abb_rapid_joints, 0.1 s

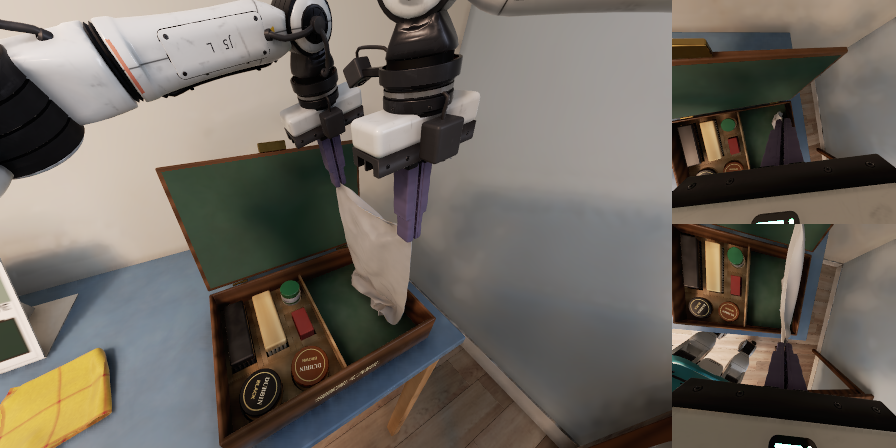R joints 132 16 -102 88 121 -98 35, 428 -75 332, 10 -15 -98, 53 -83 18, 2. L joints 117 14 -96 63 -75 83 -97, 605 43 329, 32 -16 -94, 49 -82 31, 2. Torso joints 360. Base. Head 5 35. Camera 157 8 526, 82 7 -57, 9 -100 0
T_ROB_R: MoveAbsJ [131.5,16.1,-102.2,88.4,120.9,-98.4,35.2], vmax, fine, tool0;
T_ROB_R: g_MoveTo 2.2;
T_ROB_L: MoveAbsJ [116.6,13.9,-95.7,63.0,-75.3,83.3,-97.4], vmax, fine, tool0;
T_ROB_L: g_MoveTo 2.5;
Set_torso [359.6];
Set_base [0.0,0.0,0.0];
Set_head [5.0,35.1];

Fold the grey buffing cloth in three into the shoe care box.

T_ROB_R: MoveAbsJ [129.8,13.5,-102.5,92.3,120.8,-94.0,40.8], vmax, fine, tool0;
T_ROB_R: g_MoveTo 0.3;
T_ROB_L: MoveAbsJ [115.4,19.6,-97.2,72.0,-76.3,82.1,-94.8], vmax, fine, tool0;
T_ROB_L: g_MoveTo 0.0;
Set_base [0.0,-0.1,0.0];
Set_head [4.9,35.1];
